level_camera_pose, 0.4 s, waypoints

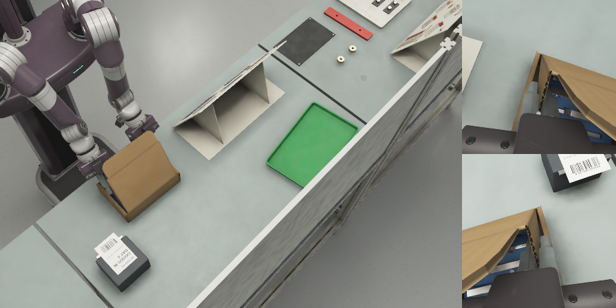R -327 1461 688, 41 77 -48, -79 3 -62, 7. L -189 1459 822, 47 78 -43, -62 -5 -78, 7. Base. Camera 1578, 3 87 49, 100 -4 0
R418865422541577452421503438007 L453865456547578457438495422007 B500500500

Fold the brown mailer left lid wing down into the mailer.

R418869424550567445422507437005 L451868457554567450437493422004
